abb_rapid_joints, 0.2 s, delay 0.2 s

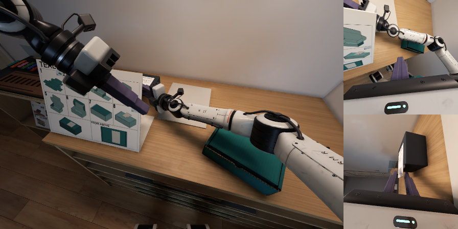R joints 65 5 -93 57 -43 -14 27, 691 150 76, 72 67 -19, -14 -13 -98, 28. L joints 119 56 -106 117 -50 57 40, 388 75 248, 0 -63 -78, -23 -76 61, 0. Torso joints 330. Base. Head 0 49. Camera 148 0 497, 66 0 -75, 0 -100 0
T_ROB_R: MoveAbsJ [64.8,4.9,-92.6,57.3,-43.1,-13.9,27.1], vmax, fine, tool0;
T_ROB_R: g_MoveTo 28.0;
T_ROB_L: MoveAbsJ [118.8,55.7,-105.7,117.4,-49.7,57.5,39.9], vmax, fine, tool0;
T_ROB_L: g_MoveTo 0.0;
Set_torso [330.2];
Set_base [0.0,0.0,0.0];
Set_head [0.1,48.7];

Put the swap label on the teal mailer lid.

T_ROB_R: MoveAbsJ [64.7,4.9,-92.5,57.3,-43.1,-13.8,27.1], vmax, fine, tool0;
T_ROB_R: g_MoveTo 0.0;
T_ROB_L: MoveAbsJ [118.8,55.7,-105.7,117.4,-49.6,57.5,39.9], vmax, fine, tool0;
